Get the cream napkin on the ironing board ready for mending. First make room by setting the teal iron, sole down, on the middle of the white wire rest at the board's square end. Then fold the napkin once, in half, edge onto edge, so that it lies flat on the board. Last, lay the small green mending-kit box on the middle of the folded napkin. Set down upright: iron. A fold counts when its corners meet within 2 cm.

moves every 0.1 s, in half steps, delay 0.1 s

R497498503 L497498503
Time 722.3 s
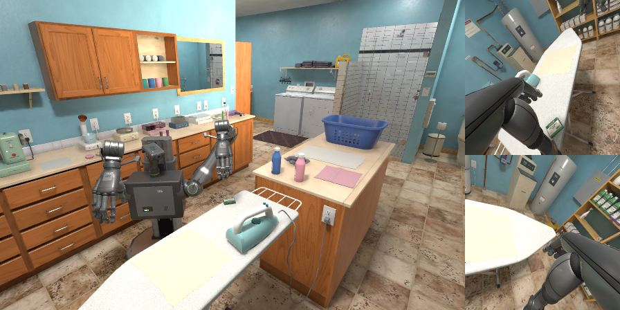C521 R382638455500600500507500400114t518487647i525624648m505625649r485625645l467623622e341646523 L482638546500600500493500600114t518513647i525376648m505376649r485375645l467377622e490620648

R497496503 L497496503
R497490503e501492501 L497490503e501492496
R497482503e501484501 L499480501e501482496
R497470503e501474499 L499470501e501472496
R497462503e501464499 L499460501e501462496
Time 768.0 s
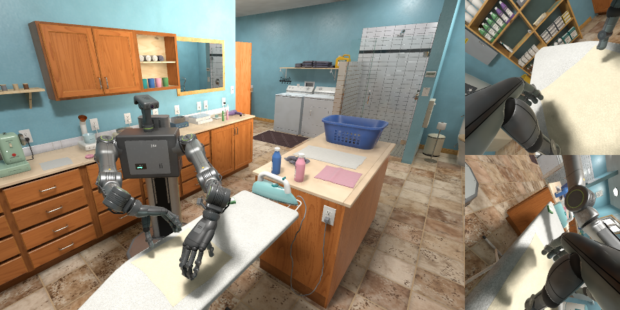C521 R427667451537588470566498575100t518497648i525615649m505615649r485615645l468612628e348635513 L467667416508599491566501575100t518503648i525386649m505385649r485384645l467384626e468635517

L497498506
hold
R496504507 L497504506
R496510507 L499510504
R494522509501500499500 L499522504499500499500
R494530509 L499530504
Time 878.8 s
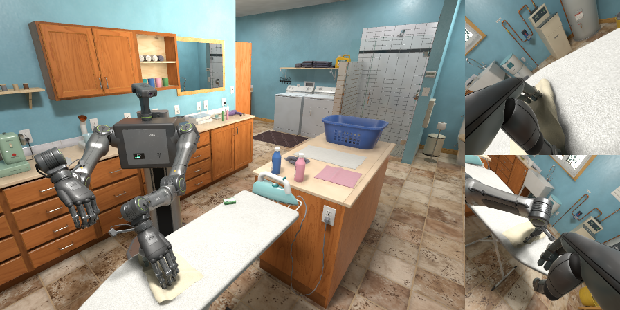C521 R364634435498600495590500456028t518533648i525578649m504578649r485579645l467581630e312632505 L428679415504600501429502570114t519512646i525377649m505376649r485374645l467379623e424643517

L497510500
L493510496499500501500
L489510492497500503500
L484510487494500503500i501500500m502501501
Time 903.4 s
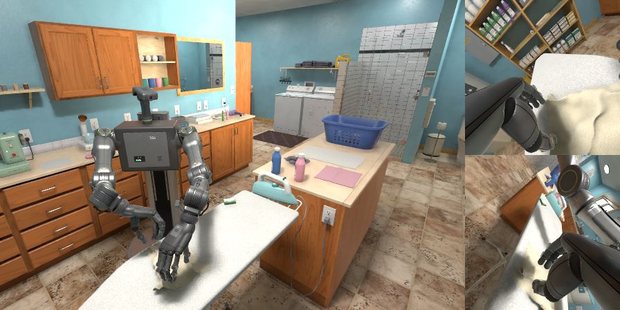C521 R415665446528591471579495561034t518530648i525581649m504581649r485582645l467584630e341636512 L449666410507599492563502578070t518488648i525401649m505400649r485400645l467397630e457629515

hold
L497500506
hold
hold
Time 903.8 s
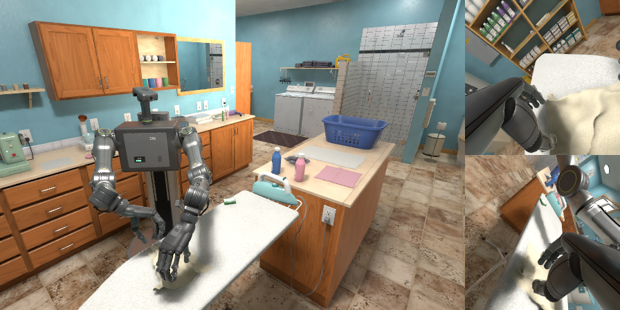C521 R415665446528591471579495561034t518530648i525581649m504581649r485582645l467584630e341635512 L449666410507599491563502578070t518488648i525401649m505400649r485400645l467397630e457630515

R497502506 L496502504
R497508506 L496508504
R499522504 L496520504
R500532500 L497532503
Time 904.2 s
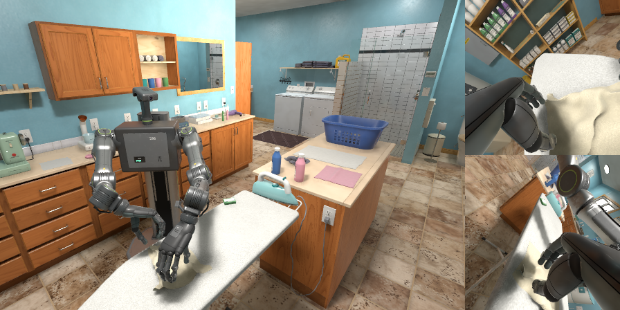C521 R415665446528591471579495561034t518530648i525581649m504581649r485582645l467584630e341636512 L448666410507599491563502578070t518488648i525401649m505400649r485400645l467397630e457630515

R500542500 L496540501
R500546500 L496544501500500497500
R500542503 L494538503
R499536504 L496532504
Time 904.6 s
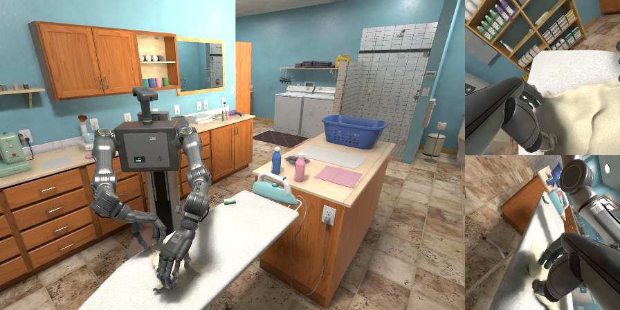C521 R416673446529591471579495561034t518530648i525581649m504581649r485582645l467584630e342638513 L448674409507599492563502578070t518488648i525401649m505400649r485400645l467397630e456632515

R496524504 L497522506
R496514504 L499514507
R496506504
hold
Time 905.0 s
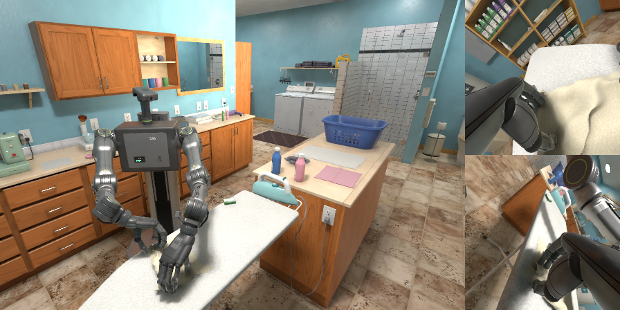C521 R416677446529591471579495561034t518530648i525581649m504581649r485582645l467584630e342639513 L448677409508599492563501578070t518488648i525401649m505400649r485400645l467397630e455633515

hold
hold
Rt500503500i500498500m500497500r500497500l500497500
Rt500505500i500496500m500495500r500495500l500495500 Li500499500
Ri500496500m500495500
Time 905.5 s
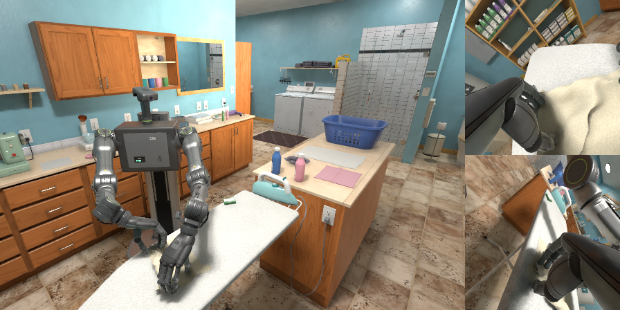C521 R416678446528591471579495561033t518530648i525581649m504581649r485582645l467584630e342639513 L448678409508599491563502578070t518488648i525401649m505400649r485400645l467397630e455634515

Rt500504500i500496500m500494500r500495500l501495500
Rt500503500i500496500m500494500r500495500l501495500
Rt500503500i500496500m500494500r500495500
Rt500503500i500496500m500494499r500495500l500496500
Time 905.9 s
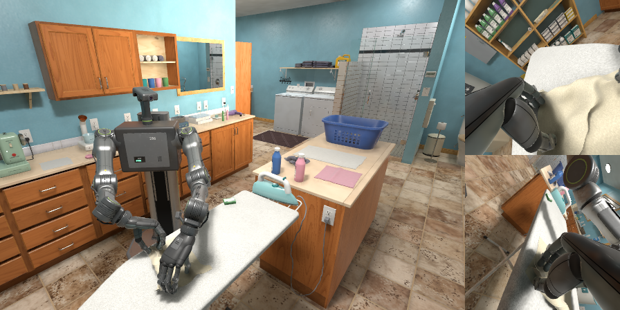C521 R416678446528591471579495561021t518536648i525576649m504573649r485575645l467577630e342639513 L448678409508599491563502578070t518488648i525401649m505400649r485400645l467397630e455634515

Rt500503500i500495500m500494499r500495500l500496500
Rt500504500i500495500m500495500r500495500l500496500 Li500499499
Rt500504500i500495500m500496500r500495500l500496500
Rt500504500i500495500m500496500r500495500l500496500
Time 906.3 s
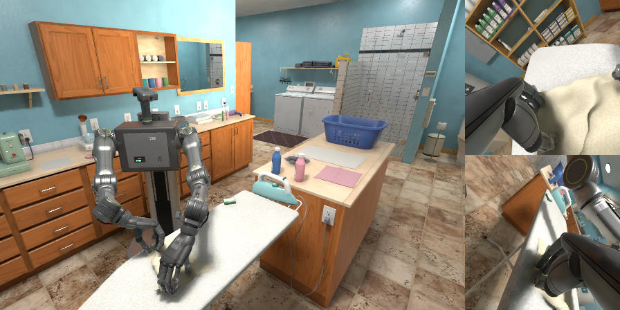C521 R416677446528591471579495561011t518540648i525570649m504566649r485569645l467572630e342639513 L448678409508599491563502578070t518488648i525401649m505400649r485400645l467397630e455634515

Rt500504500i500495500m500495500r500495500l500496500 Li500499500
Rt500504500i500494500m500495500r500495500l500496500
Rt500504500i500494500m500495500r500495500l500496500 Li500499501
Rt500505500i500493499m500496500r500495500l500496500
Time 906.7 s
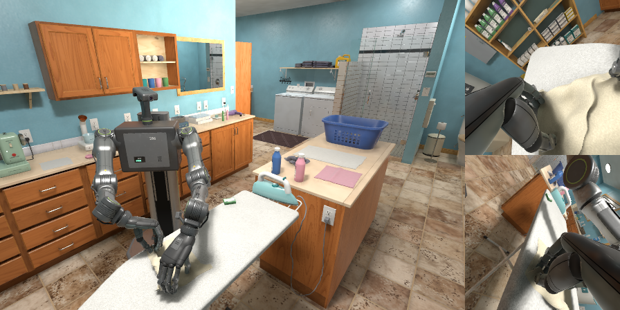C521 R416677446528591471579495561002t518543648i525565650m504561649r485562645l467567630e342639513 L448678409508599492563502578070t518488648i525400648m505400649r485400645l467397630e455634515

Rt500507500i500493499l500496500
Rt500508499l500496500
Rt500508497m501497498
Rt501515495i499492497m501495498
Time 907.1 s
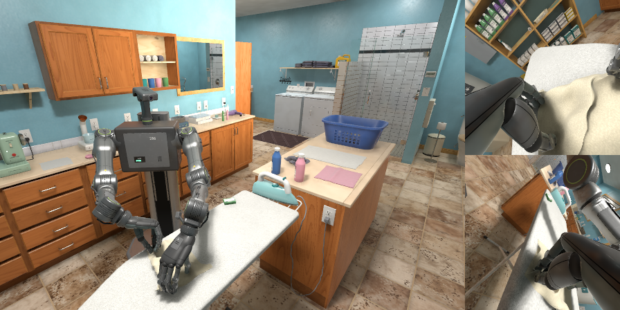C521 R416677446528591471579495561000t518544650i525560650m504559650r485558645l467562630e342639513 L448678409508599492563502578070t518488648i525400649m505400649r485400645l467397630e455634515

Rt502521493i499489496m501494497
Rt502522493i499489496
hold
hold
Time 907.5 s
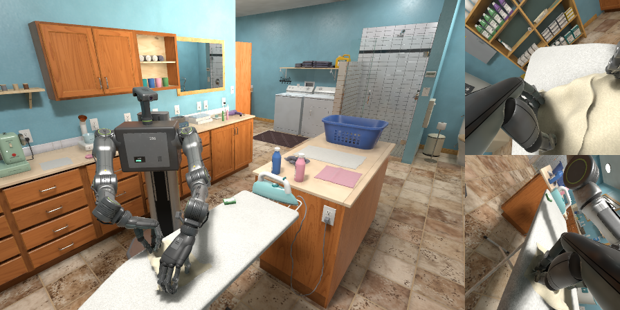C521 R416677446528591471579495561000t518545649i526559649m505558650r485558645l467560630e342639513 L448678409508599492563502578070t518488648i525400649m505400649r485400645l467397630e455634515

hold
L497502506
L497504506
L497506506
hold
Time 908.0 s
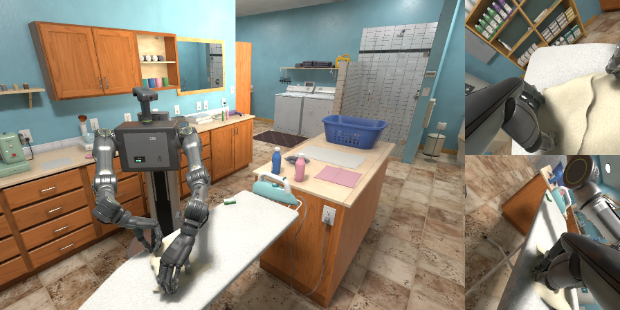C521 R416677446528591471579495561000t518545649i526559649m505559650r485558645l467560630e342639513 L448678409508599491563502578070t518488648i525400649m505400649r485400645l467397630e455634515

L497506506
hold
L497508506
Li501499500
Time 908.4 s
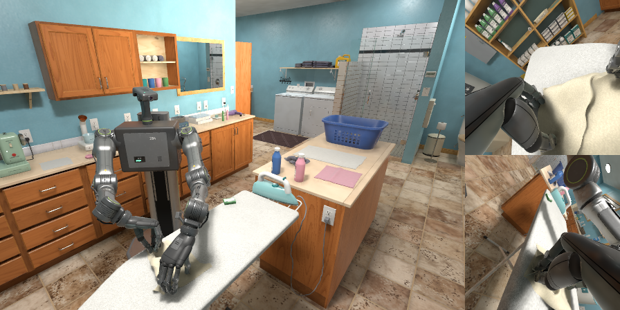C521 R416677446528591471579495561000t518545649i526559649m505559650r485558645l467560630e342639513 L448678409508599491563502578070t518488648i525400649m505400649r485400645l467397630e455633515

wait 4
L497510506
hold
hold
L497508506
hold
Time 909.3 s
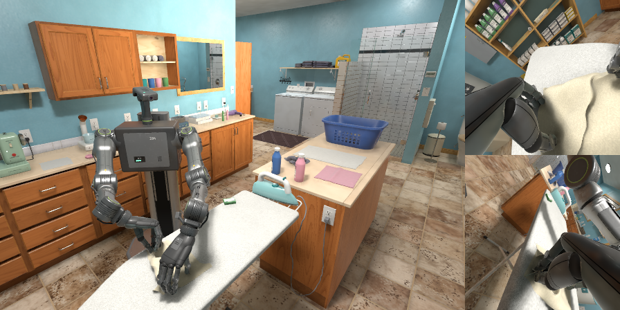C521 R416677446528591471579495561000t518545649i526559649m505559650r485558645l467560630e342639513 L448678409508599491563502578071t518489648i525401649m505400649r485400645l467397630e455633515

L497510506t500499499
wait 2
Lt500498500
hold
Lt500498501
hold
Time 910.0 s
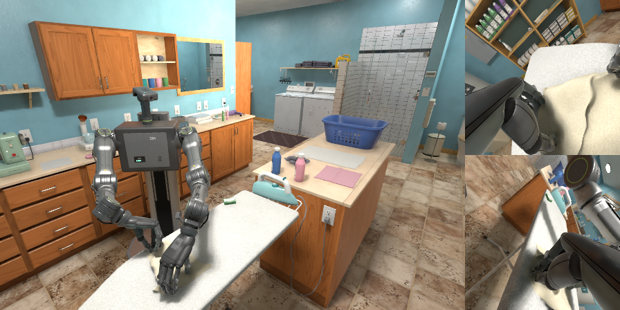C521 R416677446528591471579495561000t518545649i526559649m505559650r485558645l467560630e342639513 L448678409508599491563502578071t518489647i525401649m505400649r485400645l467397630e455633515

hold
Lt500496500i500501500m500502500r500502500l500501500
Lt500494500i500505500m500505500r500505500l500505500
Lt500490500i500509500m500508500r500508500l500508500
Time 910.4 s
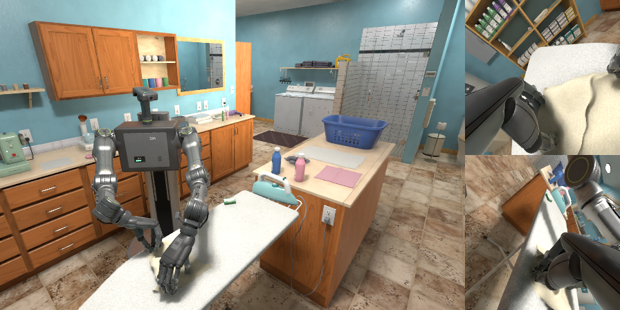C521 R416677446528591471579495561000t518545649i526559649m505559650r485558645l467560630e342639513 L448678409508599491563502578070t518488648i525401649m505401649r485401645l468398630e455633515

Lt500488500i500512500m500510500r500510500l500509500
Lt501488500i500512500m500511500r500511500l500510500
Lt501489500i500499500m500511500r500511500l500510500
Lt501489500i500497500m500511500r500511500l500511500
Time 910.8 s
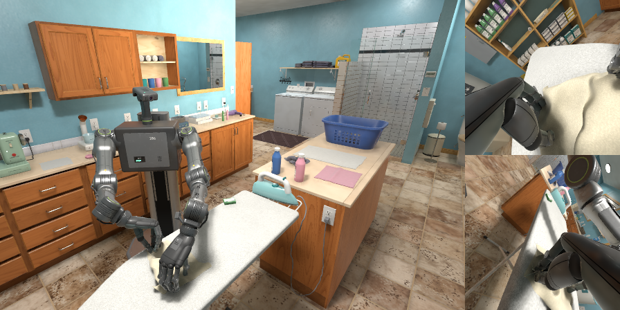C521 R416677446528591471579495561000t518545649i526559649m505559650r485558645l467560630e342639513 L448678409508599491563502578051t517480648i525408649m505414649r485413645l468410630e455633515

Lt501489500m500506500r500506500l500510500
Lt501488500m500505500r500506500l500504500
Lt501487499m500504500l500503500
L497510503t501492498i500505499m500503499r500498500l500497500
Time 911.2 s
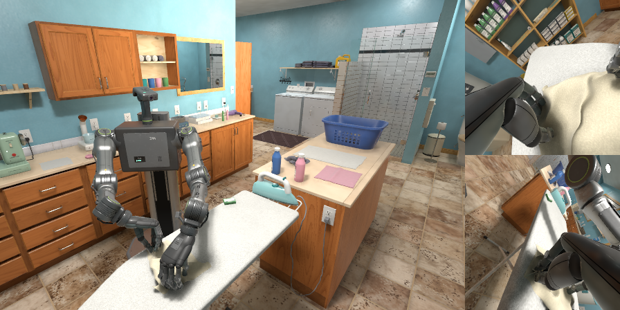C521 R416677446528591471579495561000t518545649i526559649m505559650r485558645l467560630e342639513 L448678409509599492563501578043t517474649i525405649m505423649r485423645l468420630e455632515

R497500503 Lt502486497i500510500m500504499r500498500l500499500
Lt502484496i500512499m500505499r500499500
Lm500504499l500501500
L502508510501500499500t501492498i500510499m500504499r500502500l500502500
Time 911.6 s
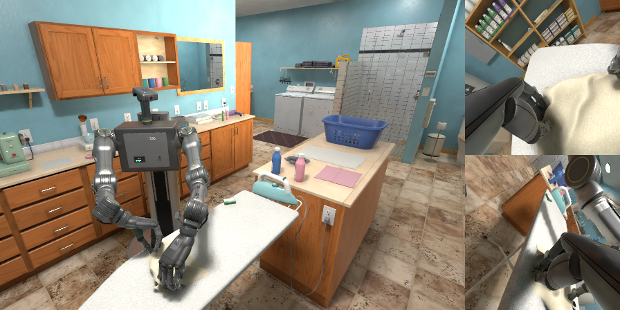C521 R416678446529591471579495561000t518545649i526559649m505559650r485558645l467560630e342639513 L448678408507599491563502578021t518458645i524410649m505428648r485422645l468419630e455633515

R499498504 L502508510i500509499m500503499r500503500l500503500
Lt500497500i500508499m500503500
Li500508499m500503500r500503500l500503500
Lt500497499
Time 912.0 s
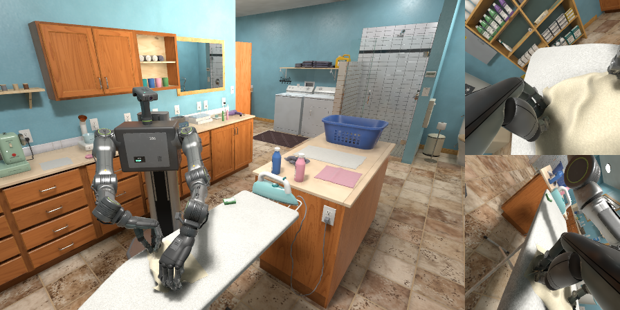C521 R416677446528591471579495561000t518545649i526559649m505559650r485558645l467560630e342639513 L448678408507599491563503578011t519452645i524415648m505432647r485425645l468423630e455633515

Lt500497499i500508499m500503500r500503500l500503500
L502508510
Lt500500501l499502500
Lt500502501i501504500r500502500l499502500
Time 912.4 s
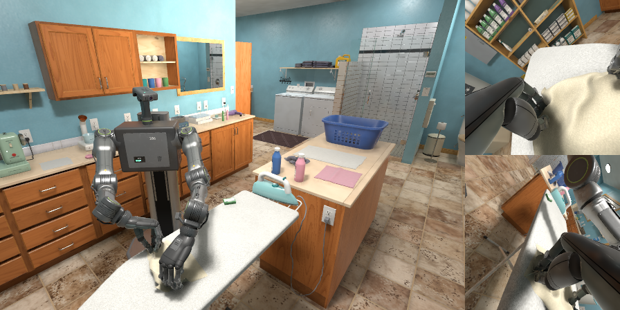C521 R416677446529591471579495561000t518545649i526559649m505559650r485558645l467560630e342639513 L448678408507599491563503578006t519450644i524418648m505435648r485428645l468425630e455633515

Lt500503501
Lt500504502i501503500m500500501l500502500
Lt500505502i500502500
Lt499505502r500501500
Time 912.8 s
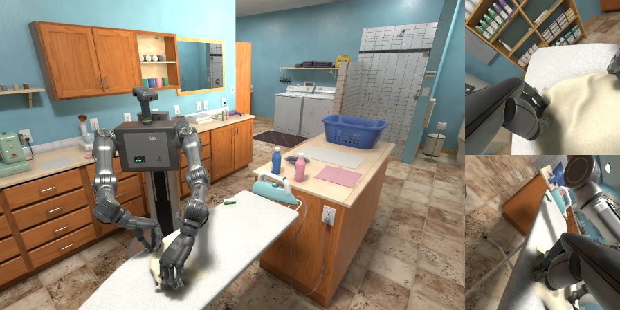C521 R416677446528591471579495561000t518545649i526559649m505559650r485558645l467560630e342639513 L448678409507599491563503578010t519454646i525418649m505435648r485430645l467428630e455633515

Ll500501500
Lt500503501i500502500r500501500
Lt500504501i500501501m500499501r500501500
hold
Ll500501500
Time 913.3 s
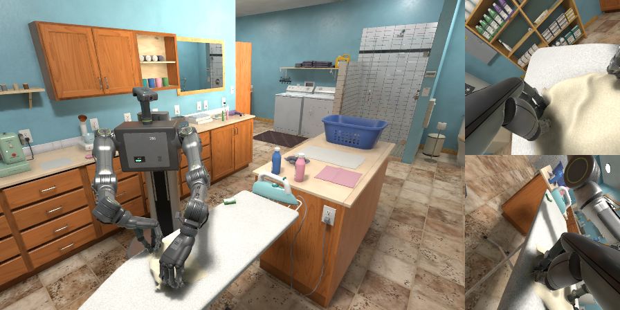C521 R416677446529591471579495561000t518545649i526559649m505559650r485558645l467560630e342639513 L448678409507599491563503578015t518459647i524418649m505434649r485431645l467429630e455633515

L501510507t500501500i501501500m500501500r500501500
hold
hold
hold
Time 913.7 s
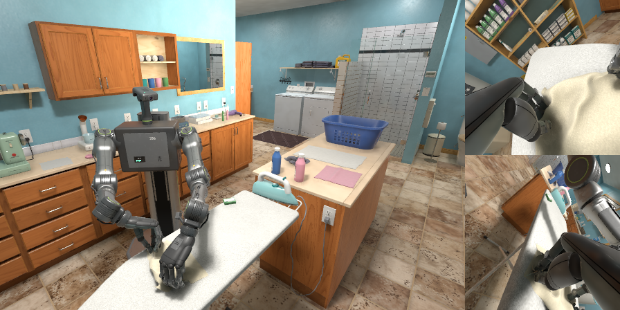C521 R416677446528591471579495561000t518545649i526559649m505559650r485558645l467560630e342639513 L448678409507599491563503578016t518461648i525418649m505435649r485432645l467430630e455633515

Lt500497499i500503499m500501499
Lt500492498i500505499m500502499
Lt501486496i500509498m500504498
Lt501487496i500509498
hold
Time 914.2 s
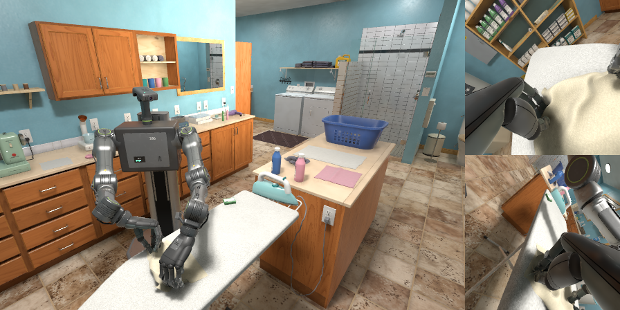C521 R416677446529591471579495561000t518545649i526559649m505559650r485558645l467560630e342639513 L448678408507599491563503578005t519452645i525420649m505437648r485432645l467430630e455633515

L502508510i500507499
hold
L500506508m500503499l500501500
Lt501494498i500507499r500501500
hold
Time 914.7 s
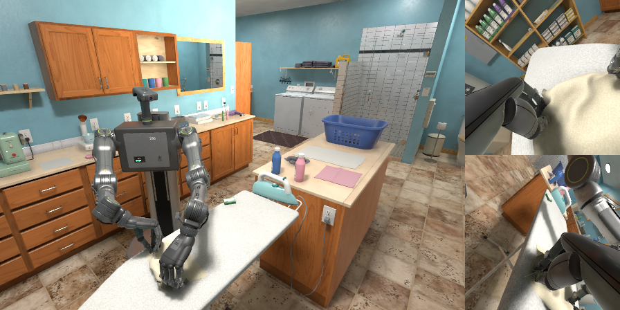C521 R416677446528591471579495561000t518545649i526559649m505559650r485558645l467560630e342639513 L448678408507599491563502578003t519450645i525422649m505437648r485432645l467430630e455633515

Lt501493498l500501500
L502506510m500504499r500501500
hold
Li500506499r500501500l500501500
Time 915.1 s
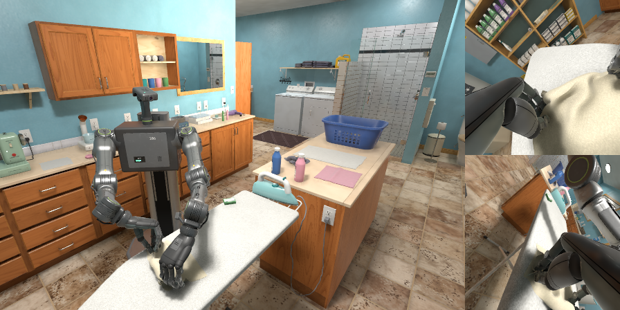C521 R416677446528591471579495561000t518545649i526559649m505559650r485558645l467560630e342639513 L448678408507599491563502578002t519450645i525423649m505437649r485433645l467431630e455633515

Lt500493498i500507498m501505498r500501500
Ll500501500
Lr500501500
Lt500493498l500501500
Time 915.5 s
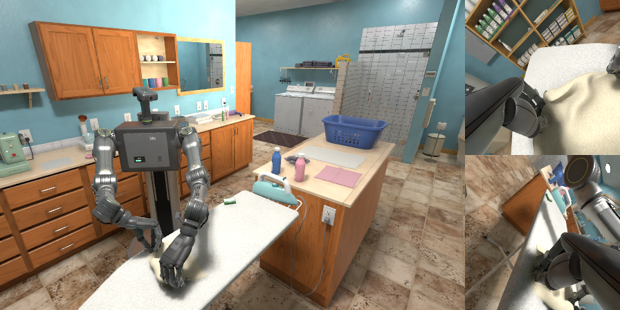C521 R416677446528591471579495561000t518545649i526559649m505559650r485558645l467560630e342639513 L448678409508599491563502578000t519449645i525425648m505437649r485434645l467432630e455633515

R497498506
Lt500493497
Lm500506498r500501500
Lt500493497i500506499
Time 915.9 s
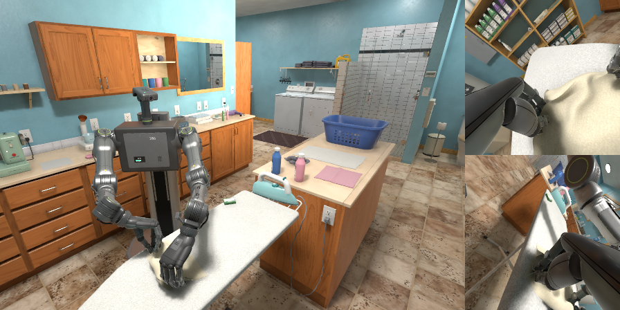C521 R416677446529591471579495561000t518545649i526559649m505559650r485558645l467560630e342639513 L448678409508599491563502578000t519449645i525425648m505437649r485435645l467433630e455633515

L501502507
R499496504 L500500508
R499492504503500497500 L500496508l500501500
R499486504506502494500 L500488508503500497500t500492497
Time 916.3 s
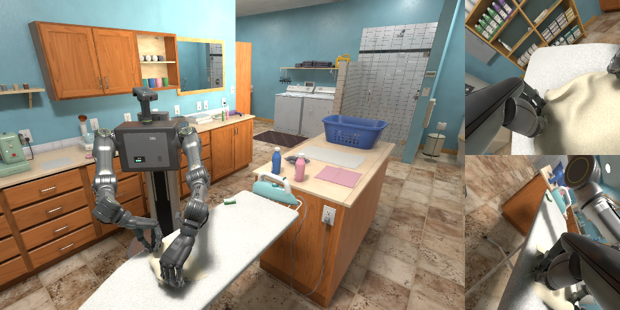C521 R416677446529591471579495561000t518545649i526559649m505559650r485558645l467560630e342639513 L448678409508599491563502578000t519449645i525427648m505438650r485436645l467433630e455633515

R496478504511504491500 L500478508
R497470506515504490500 L502468510t500493498i500504499
R499462510518504487500 L504458516500500497500t500498500i500501500m500504498r500501500
R503456517520504488500 L512450520500500497500t499500500i500499500
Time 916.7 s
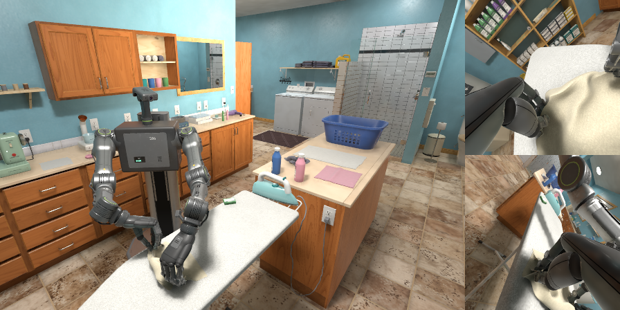C521 R417674446532592476580488559000t518545649i526559649m505559650r485558645l467560630e341637512 L449675409509599493563500578000t519449646i525428648m505438650r485436645l467434630e455632515

R509450525520504488500 L517446528l500501500
R513444530518502490500 L522442532501500499500t499498499i500502500m501505498
R517440537517500491500 L527440538i500502500m501504499
R520438539514498491500 L533438541t500496499
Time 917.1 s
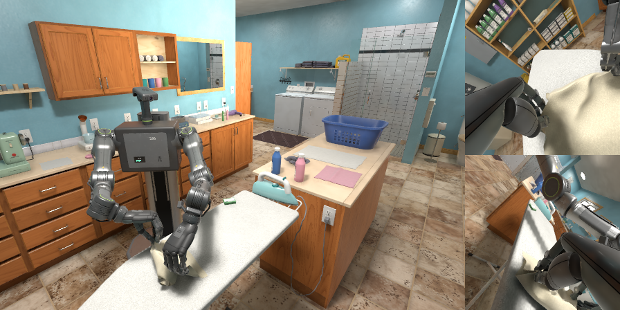C521 R419666449537592486580476556000t518545649i526559649m505559650r485558645l467560630e340633511 L452667413510599493563499578000t519450646i525427648m505439649r485437645l468435630e459634516

R523440545513496493500 L539436546t500494498i500503499m500504498
R527442549513496493500 L543438550t500492498i500504499
R530442552513498493500 L547440555t500491497m500505497r500501500
R535442553513498493500 L549442559t500489496i500505498m501506497
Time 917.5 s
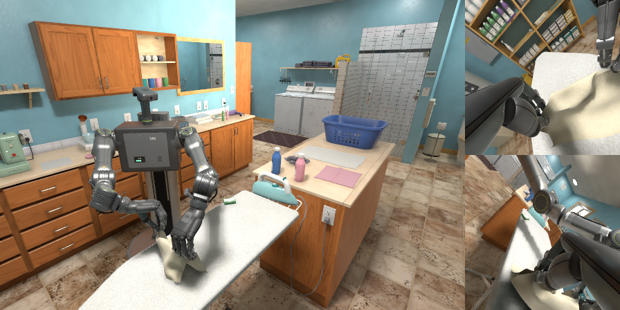C521 R423657456541591493578469555000t518545649i526559649m505559650r485558645l467560630e342632512 L458657420510599493563499578000t519450646i525428648m504439650r485437645l468435630e466635519

R536446555514498494500 L550444560l500501500
R537450556514496494500 L552446562
R539454555515496493500 L552450562
R537460553515496490500 L552458562
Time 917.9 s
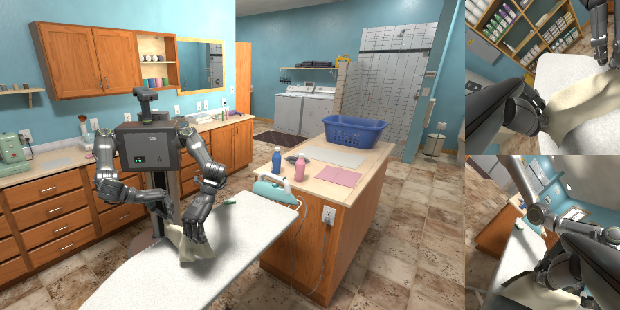C521 R430648465544590501576463553000t518545649i526559649m505559650r485558645l467560630e344633513 L467648429510599493563499578000t520449646i525429648m505438650r485438645l468436630e475636523

R536468549514496491500 L547466557m500507497
R533476543514496491500 L543472550
R524482535511496494500 L533480541
R517486525508498494500 L522484529
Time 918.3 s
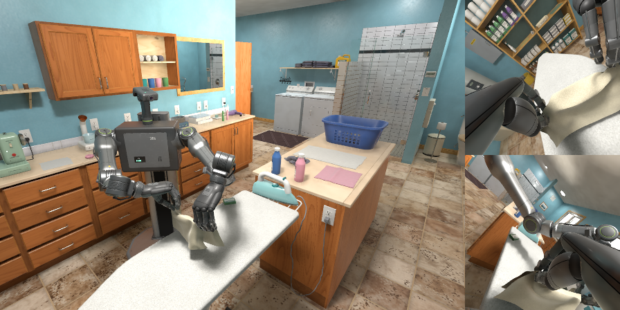C521 R436643472548588509573455552000t518545649i526559649m505559650r485558645l467560630e348634515 L475643438510599493563499578000t520449646i525429648m505439650r485438645l468436630e485637528

R509492517 L512490520t499494498i499502500m500506497
R502494510503500497500 Lt499498500i500500501m500504498
hold
Lm501504498r500501500
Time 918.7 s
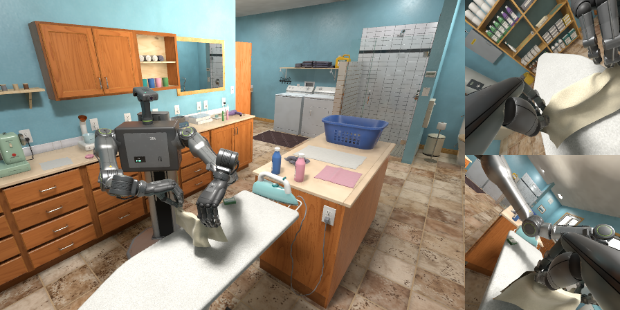C521 R438642475549586512572452551000t518545649i526559649m505559650r485558645l467560630e349634516 L477642441510599493563499578000t519450647i525427649m504439650r485438645l468436630e488637530

Lt499497499i500502499m501505498l500501500
hold
Lr500501500
L499496501t499496499
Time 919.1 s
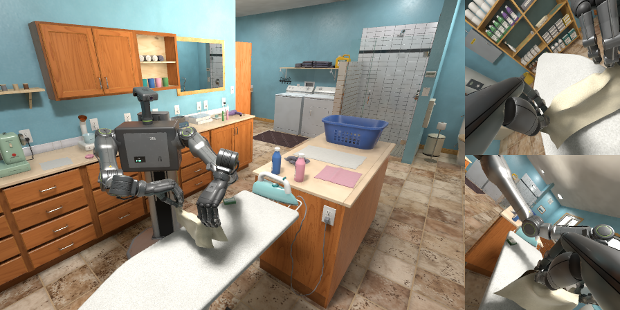C521 R438642475549586512572452551000t518545649i526559649m505558650r485558645l467560630e349634516 L477642441510599493563499578000t519451647i525428648m505440650r485439645l468436630e488636530

L499496499
hold
hold
hold
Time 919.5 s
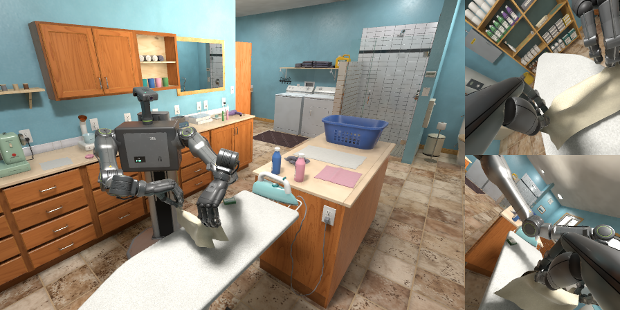C521 R438642475549586512572452551000t518545649i526559649m505558650r485558645l467560630e349634516 L477642441510599493563499578000t519451647i525428648m505440650r485439645l468437630e488636530

hold
hold
hold
hold
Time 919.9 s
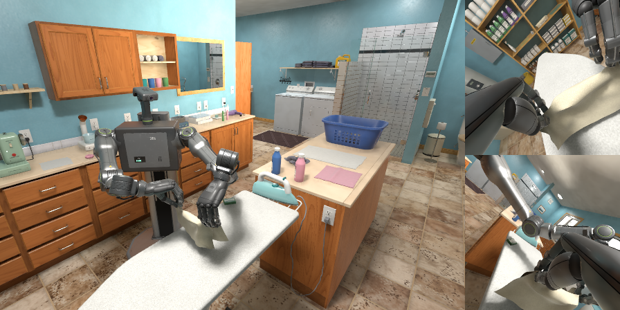C521 R438642475549586512572452551000t518545649i526559649m505558650r485558645l467560630e349634516 L477642441510599493563499578000t519451647i525428648m505440650r485439645l468437630e488636530

hold
hold
hold
hold
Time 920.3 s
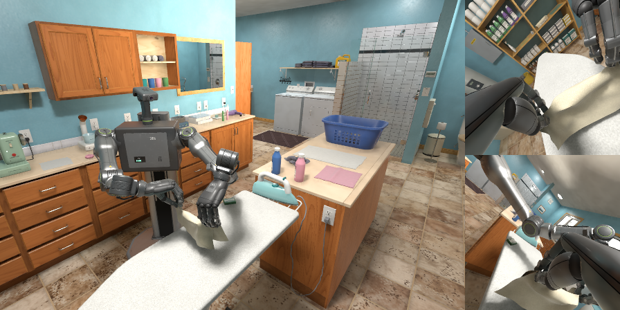C521 R438642475549586512572452551000t518545649i526559649m505558650r485558645l467560630e349634516 L477642441510599493563499578000t519451647i525428648m505440650r485439645l468437630e488636530

hold
hold
hold
hold
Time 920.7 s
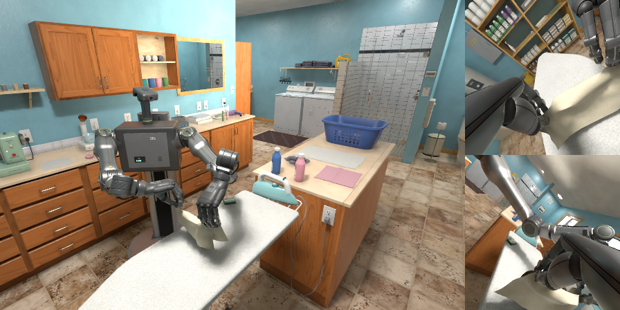C521 R438642475549586512572452551000t518545649i526559649m505558650r485558645l467560630e349634516 L477642441510599493563499578000t519451647i525428648m505440650r485439645l468437630e488636530

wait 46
R496498501500502503500 L496498499
R494500494497504506500 L494498492
R491504486496508510500 L490500482
R487508479493510513500 L486502472
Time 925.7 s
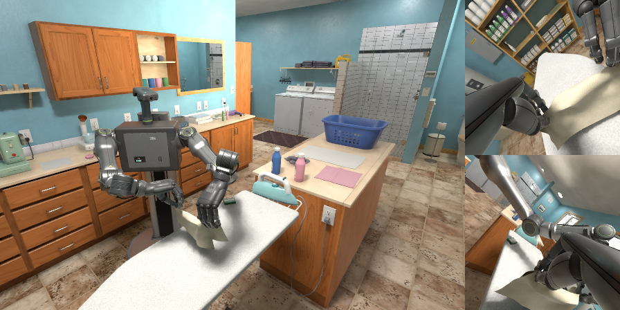C521 R438642474548587511573454550000t518545649i526559649m505558650r485558645l467560630e349634515 L477642440510599493563499578000t519451647i525428648m505440650r485439645l468437630e488636530

R483516472490512516500 L477510464497502500500
R477524466489512517500 L473520456
R473536462489508517500 L467530454
R470544462490504516500 L463538452
